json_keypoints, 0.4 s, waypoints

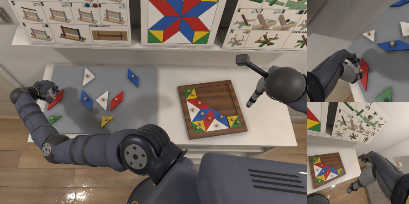R 433 86 465, 0 0 -100, 100 0 0, 96, tips 15 -12 123, 21 106 124, 4 106 125, -13 107 122, -28 104 102. L 43 803 64, 1 0 -100, -87 -49 0, 22, tips 15 -28 124, 24 -65 125, 6 -65 125, -10 -40 66, -21 -39 59. Base. Camera -24 141 1057, 33 25 -91, 65 -76 3
{"right": {"points": [432.8, 86.5, 584.9, 374.7, 86.4, 464.9, 490.7, 86.4, 464.8], "thumb": [14.9, -12.0, 123.1], "index": [21.1, 105.6, 124.2], "middle": [3.9, 106.2, 125.3], "ring": [-12.6, 106.7, 121.6], "little": [-28.2, 104.4, 102.2]}, "left": {"points": [42.0, 803.6, 183.6, 24.7, 793.0, 63.5, 60.9, 813.6, 63.7], "thumb": [14.8, -28.4, 123.6], "index": [24.1, -64.7, 125.1], "middle": [6.0, -65.4, 125.0], "ring": [-9.9, -40.4, 66.1], "little": [-21.2, -39.3, 59.3]}, "base": [0.0, 0.0, 0.000]}

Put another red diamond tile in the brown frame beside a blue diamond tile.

{"right": {"points": [432.6, 86.0, 585.0, 374.6, 86.0, 465.0, 490.6, 86.0, 465.0]}, "left": {"points": [40.9, 804.9, 181.9, 22.4, 794.4, 62.0, 58.9, 815.5, 61.9], "thumb": [14.7, -28.2, 123.7], "index": [24.0, -64.8, 125.0], "middle": [6.0, -66.2, 125.5], "little": [-20.9, -39.3, 59.4]}, "base": [0.0, 0.2, 0.000]}
